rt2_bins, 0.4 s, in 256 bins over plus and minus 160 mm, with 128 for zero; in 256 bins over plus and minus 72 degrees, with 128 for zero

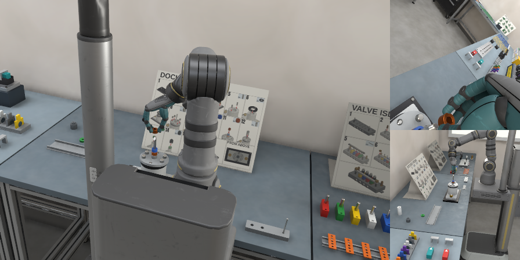R 338 199 1061, 0 0 -100, -18 98 0, 10, tips 13 27 104, 20 50 105, 5 50 105. Base. Camera -558 -126 1592, 85 19 -48, 27 -96 9

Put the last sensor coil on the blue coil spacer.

0 127 127 120 126 130 128 255 128 128 128 128 128 128 128 128 128 128 128 128
